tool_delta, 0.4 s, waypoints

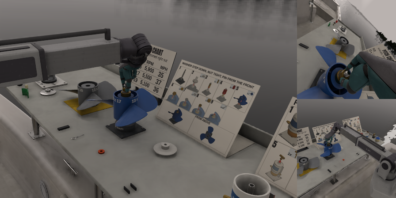R -79 454 1175, 0 100 0, -42 0 91, 4, tips 16 30 121, 15 65 122, 7 33 76, -8 29 69, -16 30 59. Base. Camera 1470, 1 39 92, 100 -4 0

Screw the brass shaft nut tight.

R501499500500500550496t504532485i507464485m500499495r500500495l500501498 B500500500
